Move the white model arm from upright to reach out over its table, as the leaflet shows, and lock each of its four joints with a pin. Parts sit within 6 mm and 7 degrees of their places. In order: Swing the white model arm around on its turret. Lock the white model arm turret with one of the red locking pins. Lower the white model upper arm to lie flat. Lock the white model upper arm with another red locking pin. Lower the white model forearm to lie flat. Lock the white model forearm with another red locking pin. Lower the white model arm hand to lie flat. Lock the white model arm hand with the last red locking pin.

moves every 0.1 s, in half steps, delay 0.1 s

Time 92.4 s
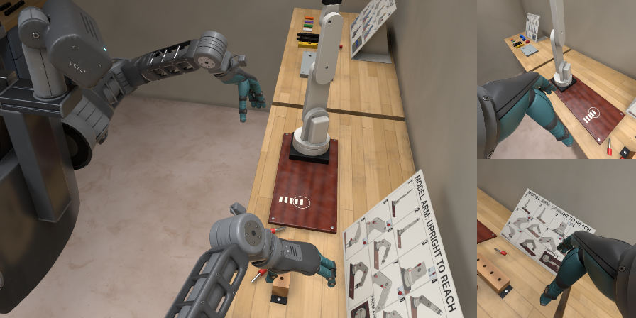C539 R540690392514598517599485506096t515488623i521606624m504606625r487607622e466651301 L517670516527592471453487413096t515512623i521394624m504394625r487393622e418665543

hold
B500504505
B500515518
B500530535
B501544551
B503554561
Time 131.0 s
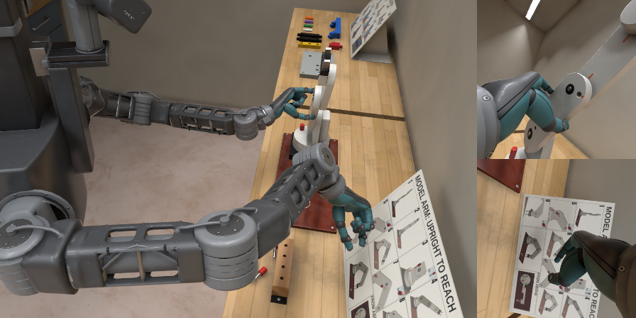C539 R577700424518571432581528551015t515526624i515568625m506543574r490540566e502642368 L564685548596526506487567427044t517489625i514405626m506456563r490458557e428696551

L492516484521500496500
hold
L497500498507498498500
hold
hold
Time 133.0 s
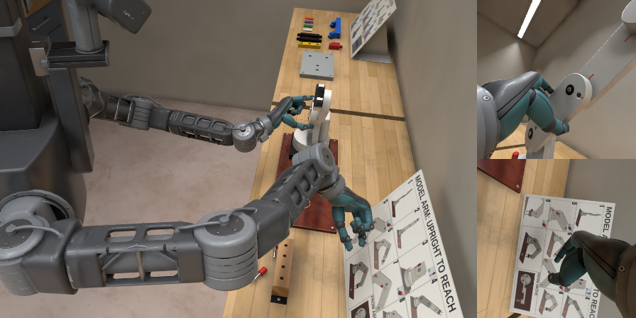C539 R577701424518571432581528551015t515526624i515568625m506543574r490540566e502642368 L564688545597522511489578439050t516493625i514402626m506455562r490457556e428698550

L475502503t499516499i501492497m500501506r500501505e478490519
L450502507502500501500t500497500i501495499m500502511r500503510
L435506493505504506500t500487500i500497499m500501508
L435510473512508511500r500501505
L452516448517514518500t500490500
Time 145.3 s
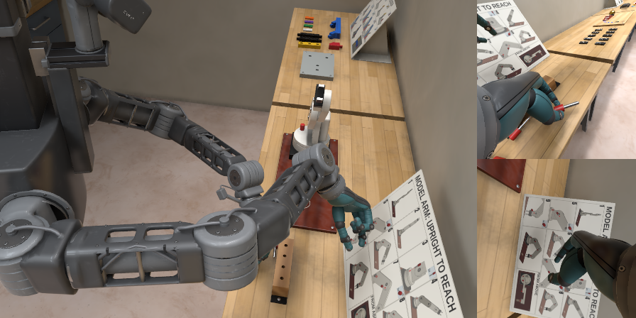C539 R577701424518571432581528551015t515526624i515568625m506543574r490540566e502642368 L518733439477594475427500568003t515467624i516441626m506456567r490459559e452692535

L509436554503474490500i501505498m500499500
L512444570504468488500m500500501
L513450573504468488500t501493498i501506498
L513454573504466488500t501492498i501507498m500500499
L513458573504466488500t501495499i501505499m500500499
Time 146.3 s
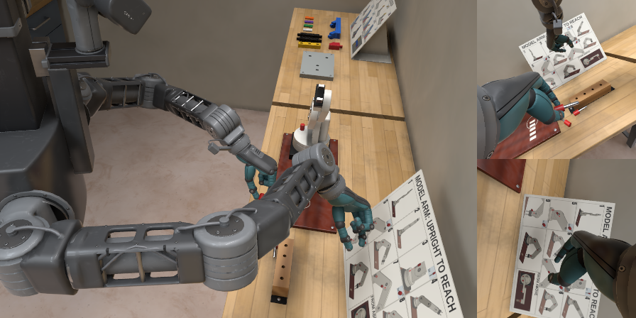C539 R577701424518571432581528551015t515526624i515568625m506543574r490540566e502642368 L525706473511597478404516521004t516467625i516440626m506456566r490458559e437681556

L514474571505464486500e474482521
L514476571505464486500
L514478574505466486500
L514480571504466488500
L514484571505466486500
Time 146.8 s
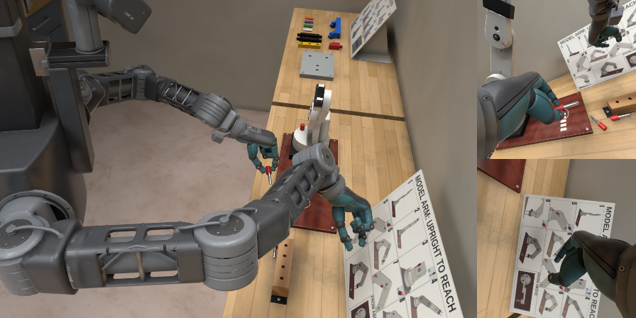C539 R577701424518571432581528551015t515526624i515568625m506543574r490540566e502642368 L530699493529595489404528491004t516467625i516440626m506456566r490458560e429677561

L514486571505466486500
L514488571505466486500
L514492571505464486500i500505498
L514494571505464486500
L515496569505466486500t501493498i500506498r500500499e500500500
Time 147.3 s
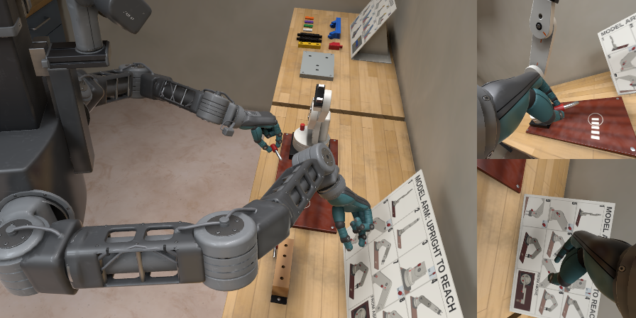C539 R577701424518571432581528551015t515526624i515568625m506543574r490540566e502642368 L534695513542591504416540463004t516467625i516440626m506456566r490458560e426677563

L517498571505466486500t501494499i500505499
L515500572505464486500
L515504569505464486500t501494498i501506498
L515508569505466486500
L517510571505466486500t501493498i501507498
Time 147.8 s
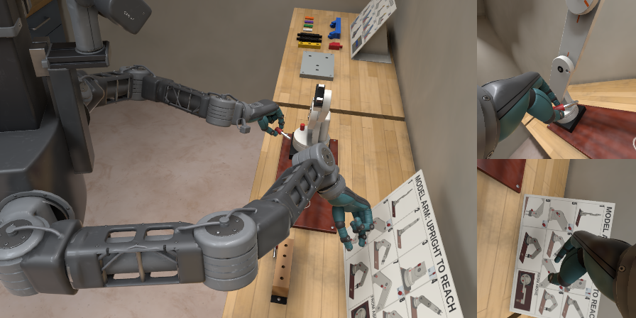C539 R577701424518571432581528551015t515526624i515568625m506543574r490540566e502642368 L538695533548584523438551440004t516467625i516440626m506456566r490458559e426679562

L517510571505466486500t501495499i501505499e517510488
L518512569505464486500e521510486
L516514568505464486500t500495499
L514518564505466486500i500506498
L515518559505466486500t500494498
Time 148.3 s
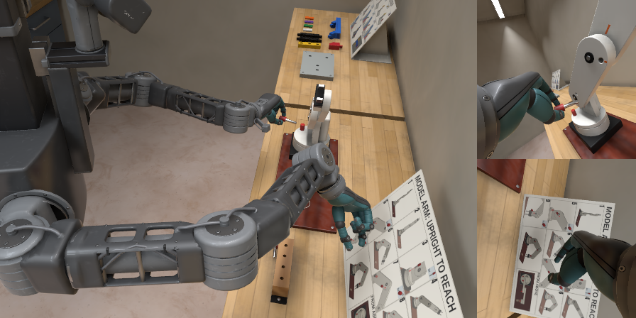C539 R577701424518571432581528551015t515526624i515568625m506543574r490540566e502642368 L542697553548577542467560427004t517467625i516440626m506456566r490458559e431682558

L517516553503468487500t501493498i501507498
L527510533503478490500t501495498i501505498
L535506514502488494500
L526504502t500495499
L513500500i500505499r500500501
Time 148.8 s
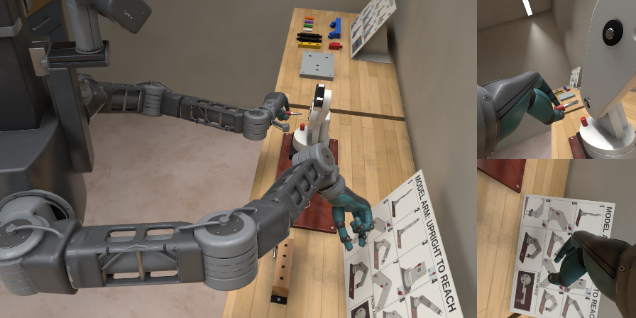C539 R577701424518571432581528551015t515526624i515568625m506543574r490540566e502642368 L548701564544571554491564424004t517467624i516441625m506456566r490458559e439687551

hold
L500500500500500500500
hold
hold
L508502499500506500500
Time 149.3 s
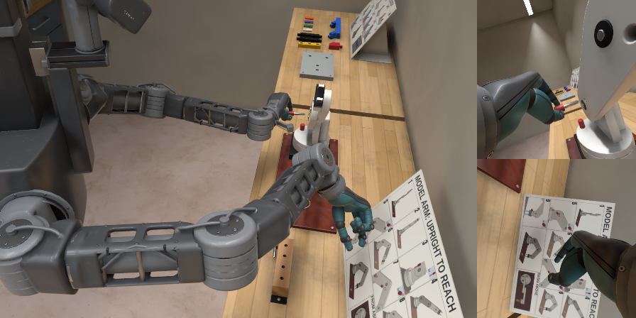C539 R577701424518571432581528551015t515526624i515568625m506543574r490540566e502642368 L550701564544571555491564424004t516467625i516440626m506456566r490458560e440687550

L515502497500512500500
L511502498
L506502499500504500500
hold
hold
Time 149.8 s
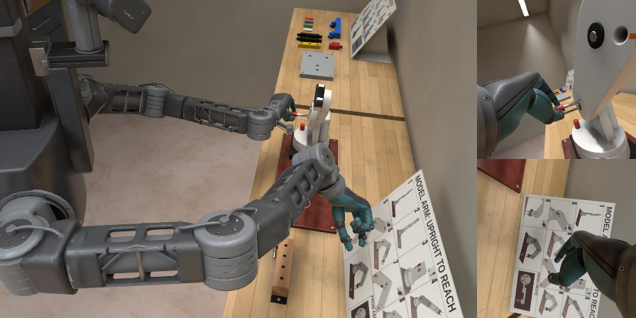C539 R577701424518571432581528551015t515526624i515568625m506543574r490540566e502642368 L553701564547571552487564424004t516467625i516440626m506456566r490458560e440687551

hold
L508498499
L515498497
L522500494e519492492
L524500495e520494490
L525498497
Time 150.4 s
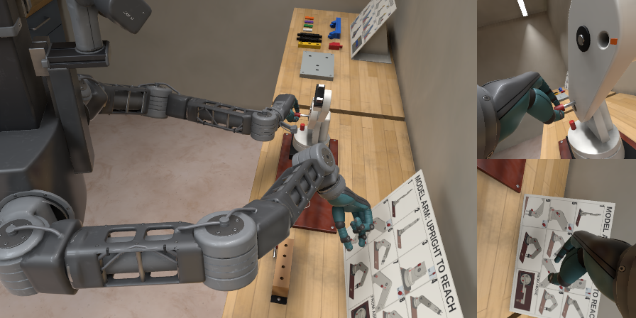C539 R577701424518571432581528551015t515526624i515568625m506543574r490540566e502642368 L556701563547571552487564424004t516467625i516440626m506456566r490458560e443686549

L526498495
L525500494
L521500496
L514500498
L508500499
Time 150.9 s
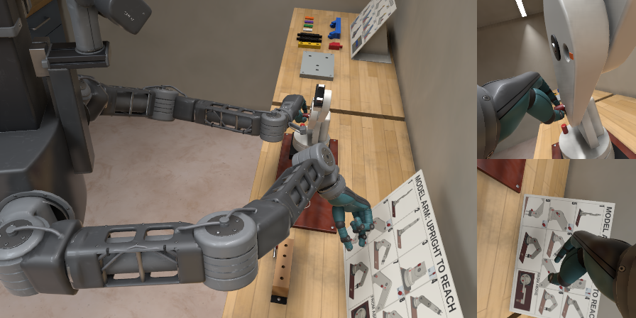C539 R577701424518571432581528551015t515526624i515568625m506543574r490540566e502642368 L562701562547571552487564424004t516467625i516440626m506456566r490458560e448686545

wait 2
Lt501493498i501507498r500500499
Lt501492497i501509497m500500499r500500498
Lt501494498i501507498
L500500500501502498500t500498500i500502500r500500501
L498500499504502498500t500501500i500498500m500500501
Lt500503500i499496500m500500501
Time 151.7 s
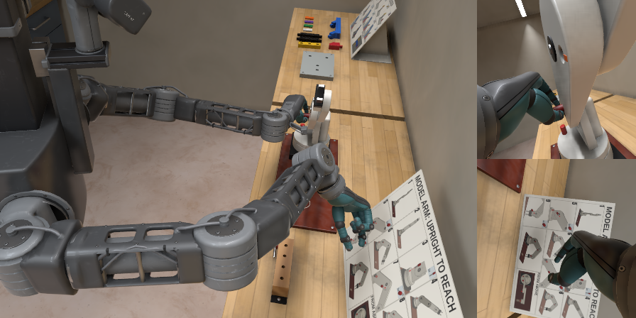C539 R577701424518571432581528551015t515526624i515568625m506543574r490540566e502642368 L563701562548571552487564425004t515467624i516440626m506456566r490458558e449686545

Lt500505500i499495500
Lt500508500i499492500m500501503r500501503
L497500500t500506500i500494500m500501505r500501504
L476500505t500503500i500497500m500500505r500501505
L455500506t500503500i500497500m500500505
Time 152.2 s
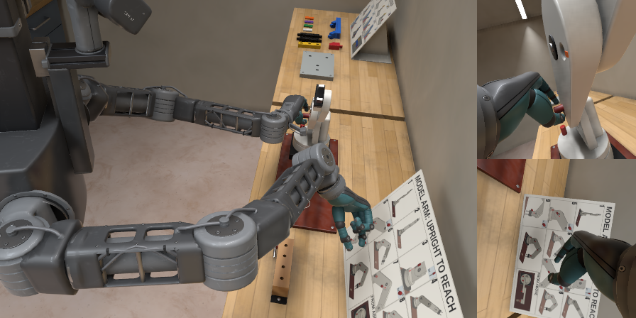C539 R577701424518571432581528551015t515526624i515568625m506543574r490540566e502642368 L562701562548570553487566426015t515474624i515432626m507457569r490459562e448686545

L446494502501504496500t500515500i500486500m500500502r500501502
L450484490501510488500t500526500i500474499m500500502r500501501e447494540
L467472470499518482500t500524500
L486464456500524477500i500486499r500500501
L496460452499526474500
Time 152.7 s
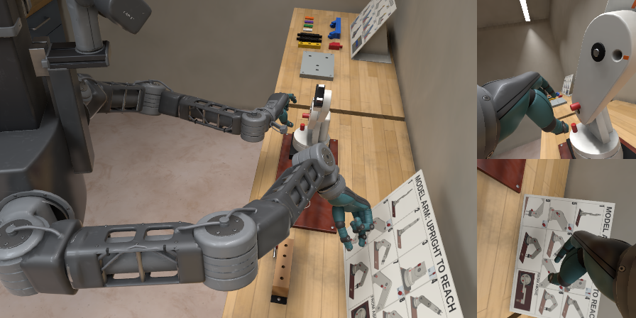C539 R577701424518571432581528551015t515526624i515568625m506543574r490540566e502642368 L551697559557565549487567427049t515497625i515409626m507457574r490460566e436686554

L496460452501528473500
L496460452499528472500
L496460452499526472500
L499460452501526473500e483490512
L499460452499528474500
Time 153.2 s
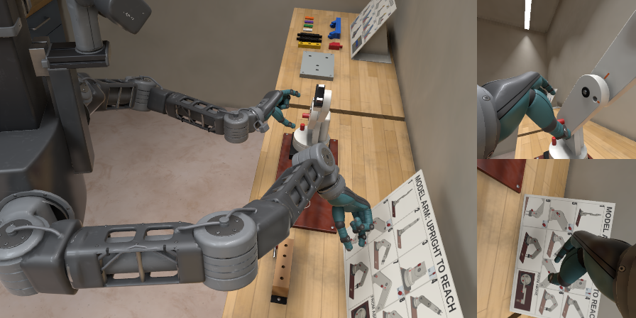C539 R577701424518571432581528551015t515526624i515568625m506543574r490540566e502642368 L551686546582548532486570430057t515502624i515404625m507457574r490460566e429685558

L498460453499528474500
L498462453501526473500
L498462453499526472500
L499460452499528472500
L501460453499528472500
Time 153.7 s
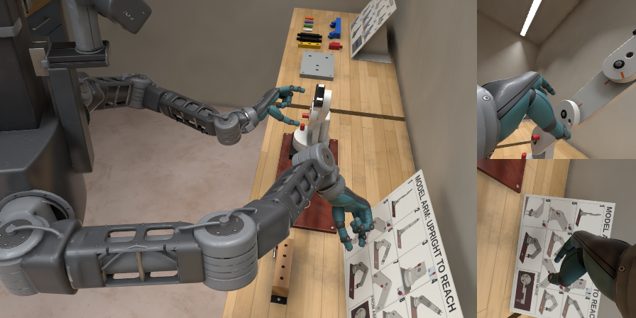C539 R577701424518571432581528551015t515526624i515568625m506543574r490540566e502642368 L551674532596525509487574434057t515502624i515404625m507457574r490460566e425684560

L505462454499526474500e507502498
L521472463499518482500e523504490
L534484475498510489500
L528492486
L514498495
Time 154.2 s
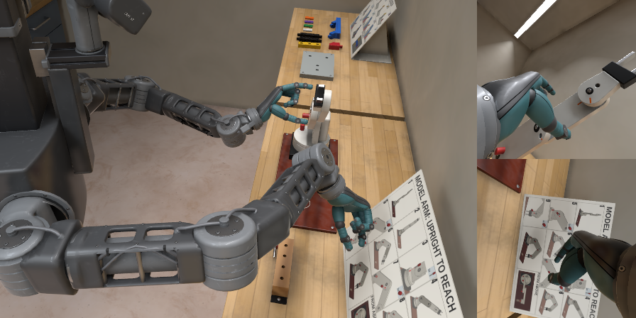C539 R577701424518571432581528551015t515526624i515568625m506543574r490540566e502642368 L555665520599506491489576436057t515502624i515404625m507457574r490460566e429686558

hold
hold
hold
L515502497
L529504495t500495500i500506500
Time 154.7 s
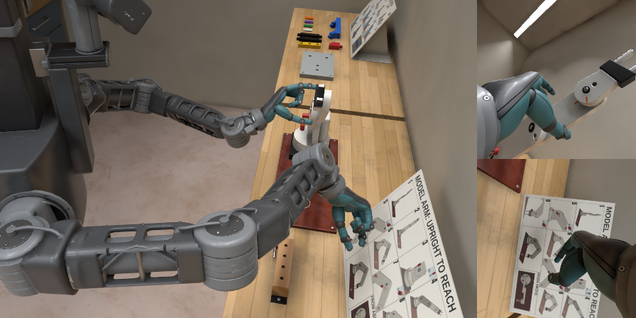C539 R577701424518571432581528551015t515526624i515568625m506543574r490540566e502642368 L557665520599506490489576436057t515502624i515404625m507457574r490460566e431686557

L536502492
L534502495i500506500
L520502497t500496500i500506500
L507500498t500496500i500506500
Lt500496500i500506500
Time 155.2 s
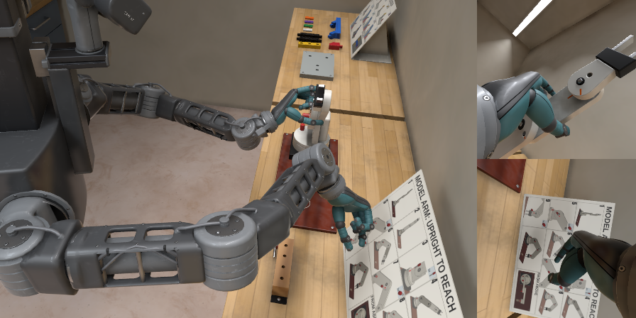C539 R577701424518571432581528551015t515526624i515568625m506543574r490540566e502642368 L564666518599506490489576436048t515497625i515412625m507457574r490460566e436688552

Lt500496500i500501500
Lt500496500
Lt500496500
Lt500497500
Lt500497500
Lt500497500
Lt500497500
Lt500496500i501508501
Lt501484498i502520499m500500498r500500497
Lt502472495i503531496m500500497
Lt502469494i503533494m500500497r500500497
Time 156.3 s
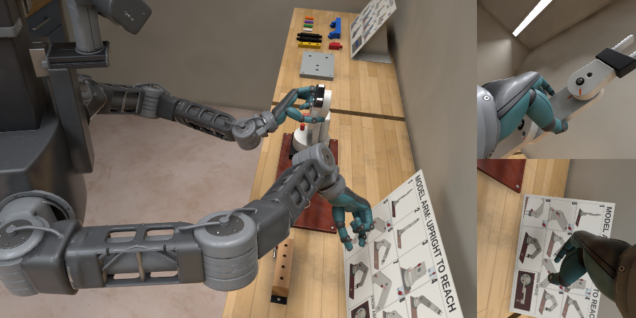C539 R577701424518571432581528551015t515526624i515568625m506543574r490540566e502642368 L564666518599506490489576436038t515488624i515415626m507456573r490460565e437688552

L498500499503502500500t502468493i503533493m500500497r500500497
L500504497514502498500m500500497r500500497
L499508494526500495500m500500497r500500497
L498514489533500493500m500500497r500500497e498490506
L497516488536500492500
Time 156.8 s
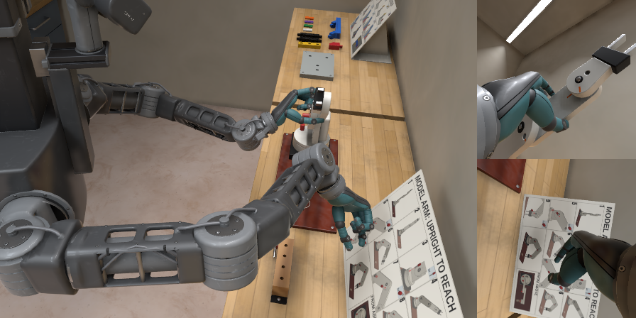C539 R577701424518571432581528551015t515526624i515568625m506543574r490540566e502642368 L564667518599505491491584446036t518487625i514415625m507456568r490460560e436688553

L497518488538500494500t498469493m500500497r500499497
L497522488538500494500
L497524488538502494500t496469493m500500497
L497524490538502494500m500499498r500499499
L497524490539500492500
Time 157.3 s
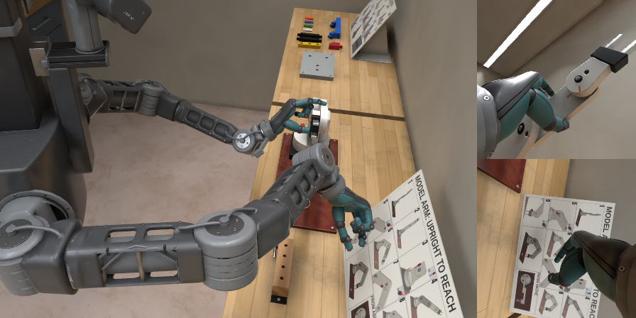C539 R577701424518571432581528551015t515526624i515568625m506543574r490540566e502642368 L564673515600503491495597476037t518487625i513416625m507456564r490459557e436686554

L498526493537500491500
L499526494536500492500t495469493i505533494m500499499r500499499
L498526496538500494500
L498528499539502492500
R500500500 L500528500539502492500
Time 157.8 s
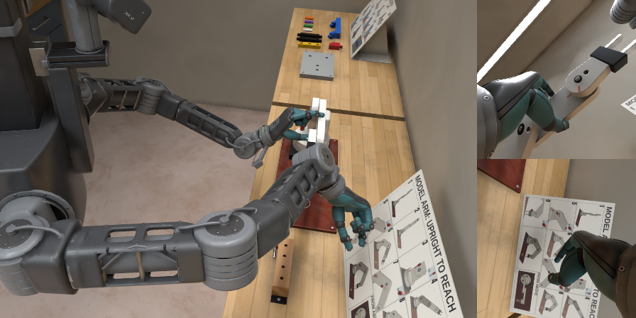C539 R577701424518571432581528551015t515526624i515568625m506543574r490540566e502642368 L563680513600499492501600510038t518488625i513416625m507455562r490457556e436685555

L500526503538500494500
L500526503538500494500t494468493
L501526506539500492500
L501526508539502492500
L501522508535502494500
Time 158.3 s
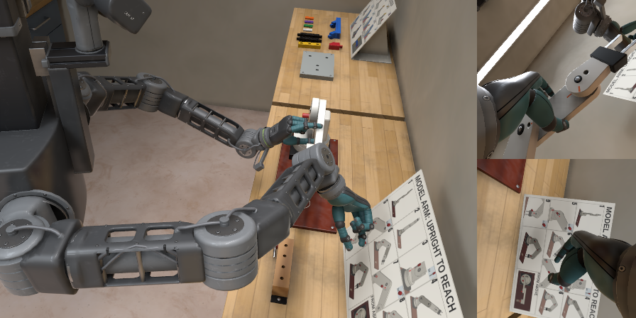C539 R577701424518571432581528551015t515526624i515568625m506543574r490540566e502642368 L564687515600496491507590542038t518488625i513416625m507455562r490457556e437682555

L501518508530500493500t492468492i506533493
L501512506521500496500
hold
L498500499506500499500
hold
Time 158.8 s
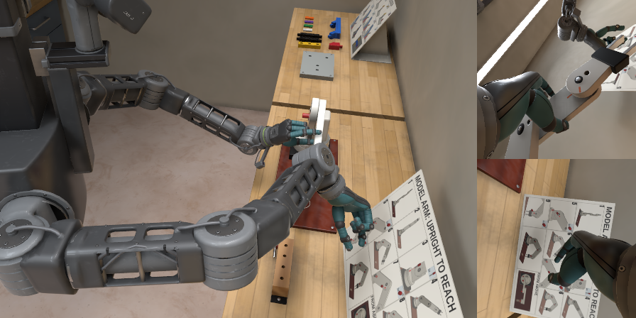C539 R577701424518571432581528551015t515526624i515568625m506543574r490540566e502642368 L564691516599495490510582557038t517489624i513417625m507455562r490457556e438680556

hold
L501498498
R500498497 Lt495476496i504524497
R496494479 L498500499502500497500t497492500i502508500
R491490456 L498500499502498497500t500501500i500499500
R487484432 Lt500503500i500497500
R482480418 Lt500504500i500495500
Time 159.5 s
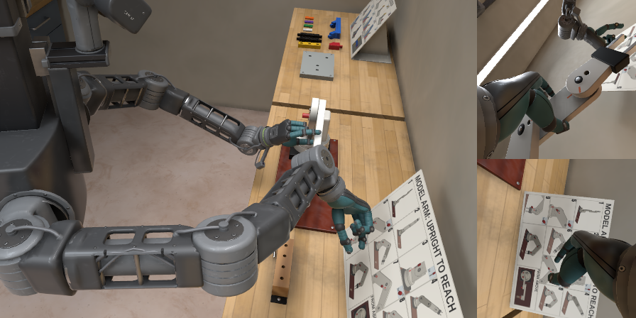C539 R576699419518571432581528551015t515526624i515568625m506543574r490540566e502641363 L564691516599494491510581558040t517491625i513416625m507455562r490457556e438680556

R481476413 L502500501501500498500t499513500i501486500m500501505r500502504
R480478414 L496502502t498512499i501490500m500502507r500501505
R483482429 L471502505t498507500i501495500m500501508r500500507
R487488447 L446500509502498501500t498494500i501506500m500501508r500501507
R491494473 L432498506509498504500t499487500i501512500
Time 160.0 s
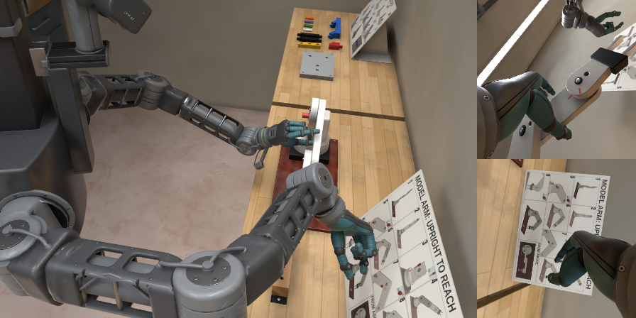C539 R571694398518571432581528551015t515526624i515568625m506543574r490540566e497637341 L561691516599493491511581558058t516504624i514404625m507456569r490458560e436680557

R498498489 L431496498517496508500i501512500
L444492488527496511500t500490500i500512500
R500500500 L459492478533496513500t500489500i500512500r500500501
L468492473535496514500t500489500i500512500
L471494473535496514500t500491500i500505500
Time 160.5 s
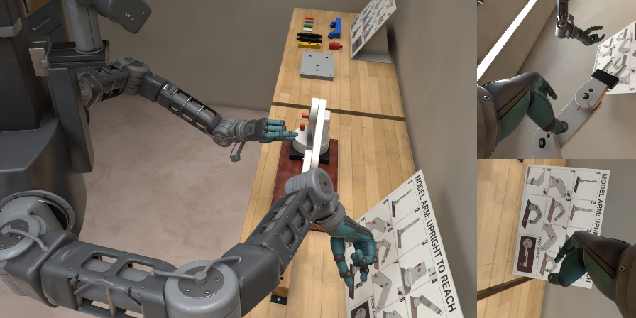C539 R570693394518571432581528551015t515526624i515568625m506543574r490540566e495636338 L546690515600503495502569573034t515488625i515422625m507457574r490460566e420672566

L471496473536498512500t500492500i500505500
L472496474537500511500t500496499i500508499m500500499r500500499
L474498475537502511500t500498500i500503500m500499500r500501500
L473498477537504511500t501493499i501507499m500500499r500500499
L474500475537504508500t501482496i502516496m500500497r500500497
